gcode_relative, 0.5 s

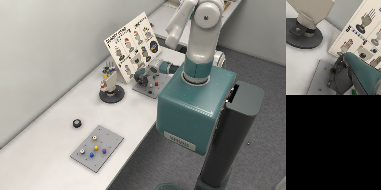R 483 -424 772, 0 0 -100, 98 -21 -1, 8, tips 18 31 106, 18 62 108, 6 44 65, -9 41 58, -21 40 53. Base. Camera -84 523 1809, 35 -60 -71, -86 -50 0

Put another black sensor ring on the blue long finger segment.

G91 G1 X0.3 Y1.6 Z46.3 A0.0 B0.0 C0.0 S4.0
M100 (ring) -0.9 0.7 -0.7
